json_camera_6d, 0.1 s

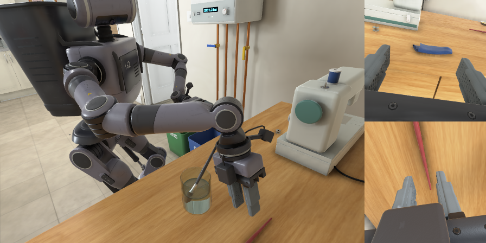R 140 181 458, 25 93 25, -56 -7 82, 32. L 109 -45 947, 64 37 -68, -77 35 -53, 94. Camera 1227, -7 -89 -46
{"right": {"position": [0.140, 0.181, 0.458], "rotation": [-0.785, 0.351, -0.510, -0.564, -0.068, 0.823], "gripper": 0.032}, "left": {"position": [0.109, -0.045, 0.947], "rotation": [-0.037, -0.860, -0.509, -0.771, 0.349, -0.532], "gripper": 0.094}}

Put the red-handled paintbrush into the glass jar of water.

{"right": {"position": [0.142, 0.187, 0.460], "rotation": [-0.785, 0.352, -0.510, -0.564, -0.068, 0.823], "gripper": 0.032}, "left": {"position": [0.109, -0.045, 0.947], "rotation": [-0.037, -0.860, -0.509, -0.771, 0.349, -0.532], "gripper": 0.094}}
